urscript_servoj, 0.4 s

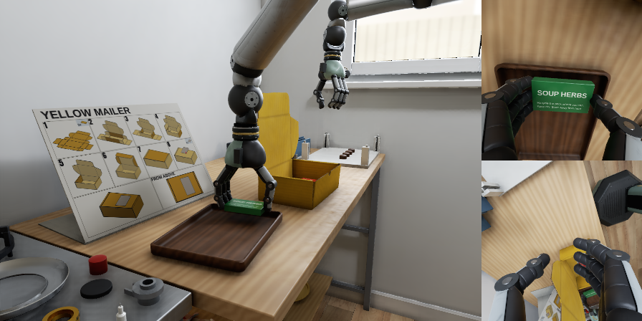R joints 96 36 -107 77 -73 14 -32, 618 -236 1095, 0 15 -99, -96 27 4, 36, tips 0 -27 145, 23 26 146, 0 26 147, -23 26 146. L joints 78 32 -115 62 -57 4 137, 595 309 889, -1 1 -100, -97 -23 0, 84, tips 0 52 145, 23 -50 146, 0 -50 146, -23 -50 147. Torso joints 916. Base. Camera 173 924 1138, 57 -80 -20, -82 -58 -1
servoj([1.6818, 0.6357, -1.8594, 1.3467, -1.2746, 0.2451, -0.5653]) # right
rq_move(183) # right
set_thumb([0.000, -0.027, 0.145]) # right
set_index([0.023, 0.026, 0.146]) # right
set_middle([0.000, 0.026, 0.147]) # right
set_ring([-0.023, 0.026, 0.146]) # right
servoj([1.3551, 0.5622, -2.0112, 1.0883, -0.9990, 0.0753, 2.3986]) # left
rq_move(85) # left
set_thumb([0.000, 0.052, 0.145]) # left
set_index([0.023, -0.050, 0.146]) # left
set_middle([0.000, -0.050, 0.146]) # left
set_ring([-0.023, -0.050, 0.147]) # left
set_torso([0.916])
set_base([0.000, 0.000, 0.0000])

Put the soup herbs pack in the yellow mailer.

set_thumb([0.000, -0.028, 0.145]) # right
set_index([0.023, 0.026, 0.147]) # right
servoj([1.5521, 0.6649, -2.0015, 1.3755, -1.1369, 0.0643, 2.3422]) # left
rq_move(115) # left
set_thumb([0.000, 0.036, 0.144]) # left
set_index([0.023, -0.040, 0.147]) # left
set_middle([0.000, -0.041, 0.147]) # left
set_ring([-0.023, -0.041, 0.147]) # left
